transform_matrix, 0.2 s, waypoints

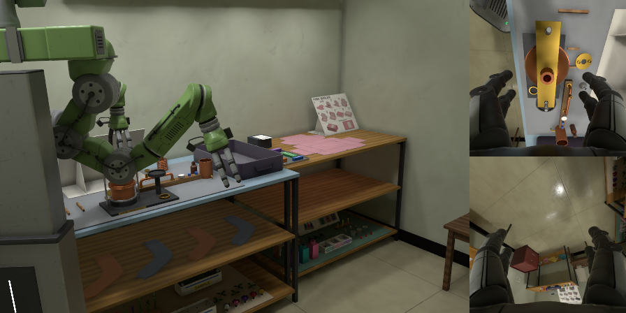R 105 -570 1068, 3 -34 -94, 100 8 0, 126, tips 18 -74 147, 18 74 147, -18 74 147, -18 -74 147. L 600 -97 1035, -1 3 -100, 82 57 0, 112, tips 18 64 147, 18 -65 147, -18 -65 147, -18 65 147. Base. Camera -1118 -595 1454, 96 1 -26, 0 -100 -4
right matrix: -0.077 0.997 0.029 0.105 0.938 0.082 -0.338 -0.570 -0.339 0.001 -0.941 1.068; gripper: 0.126; thumb: 0.018 -0.074 0.147; index: 0.018 0.074 0.147; middle: -0.018 0.074 0.147; ring: -0.018 -0.074 0.147
left matrix: -0.570 0.821 -0.012 0.600 0.821 0.570 0.025 -0.097 0.027 0.005 -1.000 1.035; gripper: 0.112; thumb: 0.018 0.064 0.147; index: 0.018 -0.065 0.147; middle: -0.018 -0.065 0.147; ring: -0.018 0.065 0.147
base: 0.000 0.000 0.000

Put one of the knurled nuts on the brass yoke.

right matrix: -0.077 0.997 0.029 0.105 0.937 0.082 -0.339 -0.570 -0.340 0.001 -0.940 1.068
left matrix: -0.566 0.824 -0.013 0.589 0.824 0.566 0.025 -0.102 0.028 0.004 -1.000 1.060; gripper: 0.098; thumb: 0.018 0.057 0.147; index: 0.018 -0.054 0.147; middle: -0.018 -0.054 0.147; ring: -0.018 0.053 0.147
